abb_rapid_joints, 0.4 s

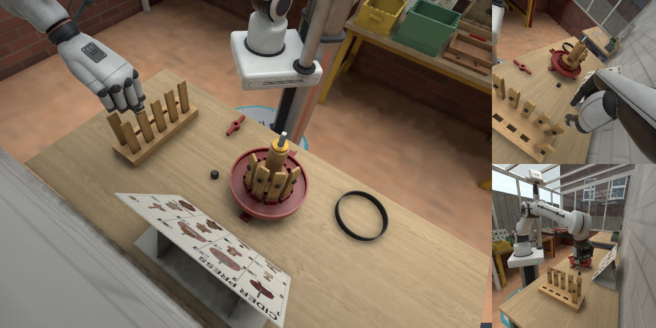R joints -27 45 58 -5 116 -155, 549 385 251, -2 0 -100, -79 62 1, 11, tips 21 44 177, 22 90 178, 9 62 105, -14 57 94, -31 56 84. Torso joints 512. Base. Camera 383 941 783, -18 -51 -84, -98 20 8
MoveAbsJ [-27.4,45.2,57.6,-4.6,115.8,-155.5], vmax, fine, tool0;
g_MoveTo 11.0;
Set_thumb [21.2,43.6,176.6];
Set_index [21.7,89.9,178.2];
Set_middle [9.3,61.8,104.8];
Set_ring [-13.9,57.1,93.7];
Set_little [-30.6,55.8,84.3];
Set_torso [511.8];
Set_base [0.0,0.0,0.0];

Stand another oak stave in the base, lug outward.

MoveAbsJ [-21.2,51.6,50.8,-3.4,113.3,-152.2], vmax, fine, tool0;
g_MoveTo 11.1;
Set_thumb [20.9,43.4,176.6];
Set_index [21.5,89.8,178.1];
Set_middle [8.8,61.6,104.5];
Set_ring [-13.9,57.2,93.5];
Set_little [-30.3,55.8,84.3];
Set_base [-0.1,0.0,0.0];
